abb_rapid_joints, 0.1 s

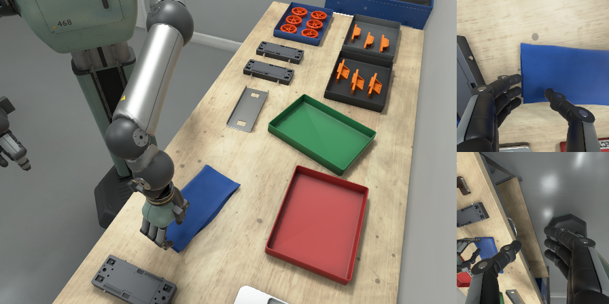R joints 135 48 -124 124 -67 18 -49, 477 -221 204, 13 9 -99, -83 -53 -16, 38, tips 0 -29 145, 23 27 146, 0 27 147, -23 27 147. L joints 95 -6 -122 37 -73 28 78, 680 51 48, 0 0 -100, -52 85 0, 38, tips 0 29 145, 23 -27 147, 0 -27 147, -23 -27 147. Torso joints 781. Camera 1077 46 775, -60 23 -77, 37 93 0
T_ROB_R: MoveAbsJ [134.7,48.0,-124.4,124.0,-66.9,18.3,-49.1], vmax, fine, tool0;
T_ROB_R: g_MoveTo 37.9;
T_ROB_R: Set_thumb [0.0,-28.6,145.0];
T_ROB_R: Set_index [23.0,27.2,146.4];
T_ROB_R: Set_middle [0.0,27.0,146.8];
T_ROB_R: Set_ring [-23.0,26.6,146.5];
T_ROB_L: MoveAbsJ [95.0,-5.9,-122.1,37.2,-72.7,28.4,77.7], vmax, fine, tool0;
T_ROB_L: g_MoveTo 37.9;
T_ROB_L: Set_thumb [0.0,28.8,144.9];
T_ROB_L: Set_index [23.0,-27.1,146.8];
T_ROB_L: Set_middle [0.0,-26.8,146.9];
T_ROB_L: Set_ring [-23.0,-26.9,146.6];
Set_torso [780.7];

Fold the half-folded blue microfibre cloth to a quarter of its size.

T_ROB_R: g_MoveTo 38.4;
T_ROB_R: Set_thumb [0.0,-28.7,145.0];
T_ROB_R: Set_index [23.0,27.3,146.4];
T_ROB_R: Set_middle [0.0,27.4,146.8];
T_ROB_R: Set_ring [-23.0,26.7,146.5];
T_ROB_L: MoveAbsJ [92.5,-7.3,-123.7,34.4,-71.0,28.7,76.7], vmax, fine, tool0;
T_ROB_L: g_MoveTo 38.1;
T_ROB_L: Set_thumb [0.0,29.1,145.5];
T_ROB_L: Set_index [23.0,-26.6,146.5];
T_ROB_L: Set_middle [0.0,-26.9,146.9];
T_ROB_L: Set_ring [-23.0,-26.2,147.3];
